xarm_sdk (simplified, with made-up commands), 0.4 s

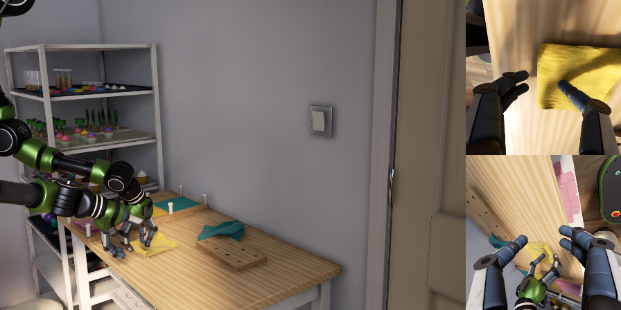R 346 -188 882, 47 9 -88, -85 32 -43, 50, tips 0 -34 145, 12 33 146, -12 33 146. L 443 -20 802, -11 -1 -99, 99 5 -11, 46, tips 0 32 146, 12 -31 146, -12 -31 147. Base. Camera -134 -1303 1383, 59 78 -21, 80 -60 -3
right.set_servo_cartesian([346.2, -187.8, 881.9, -154.1, 12.9, -104.2])
right.set_gripper_position(336)
right.move_thumb(0.0, -34.0, 145.4)
right.move_index(11.5, 32.5, 146.4)
right.move_middle(-11.5, 33.4, 146.3)
left.set_servo_cartesian([442.7, -20.3, 802.4, -173.4, 0.1, 92.6])
left.set_gripper_position(311)
left.move_thumb(0.0, 32.2, 145.9)
left.move_index(11.5, -31.3, 146.2)
left.move_middle(-11.5, -30.9, 146.9)
base.move(0.0, 0.0, 0.0)

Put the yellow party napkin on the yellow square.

right.set_servo_cartesian([346.0, -187.8, 882.0, -154.1, 13.0, -104.2])
right.set_gripper_position(339)
right.move_thumb(0.0, -34.3, 145.9)
right.move_index(11.5, 32.8, 146.5)
right.move_middle(-11.5, 33.5, 146.2)
left.set_servo_cartesian([426.8, -19.7, 799.9, -173.0, 0.0, 92.6])
left.set_gripper_position(304)
left.move_thumb(0.0, 31.0, 144.9)
left.move_index(11.5, -31.4, 146.2)
left.move_middle(-11.5, -30.8, 147.0)
